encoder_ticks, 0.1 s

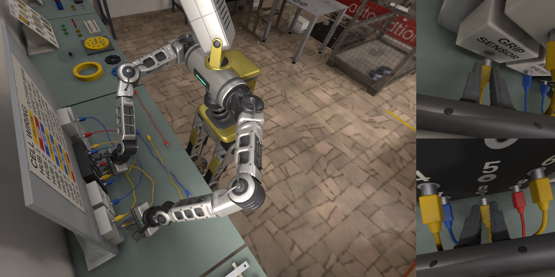R joints 87 -5 -124 64 -118 65 -97, 572 -6 876, 54 -22 -81, -1 -97 26, 13. L joints 87 54 -126 88 -129 5 -97, 570 258 888, 64 -39 -66, -1 -87 50, 13. Torso joints 468. Base. Camera 486 563 1743, -37 -47 -80, -84 53 8
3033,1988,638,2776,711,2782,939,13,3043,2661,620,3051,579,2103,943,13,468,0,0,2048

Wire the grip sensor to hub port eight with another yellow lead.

3023,1979,641,2735,719,2771,910,0,3064,2631,583,3021,604,2080,947,0,468,0,0,2048
